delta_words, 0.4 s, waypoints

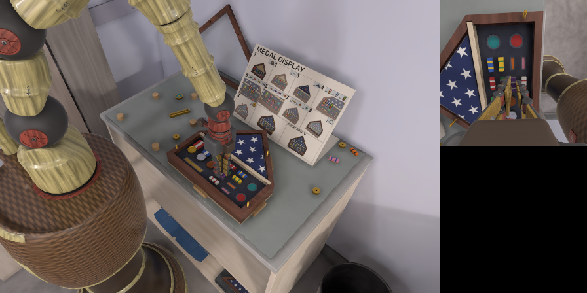R -2 819 636, 1 100 0, -70 0 -71, 11. Base. Camera 909, 0 74 67, 100 0 0

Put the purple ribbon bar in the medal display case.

R left 1 away 1 close 4 B500500500
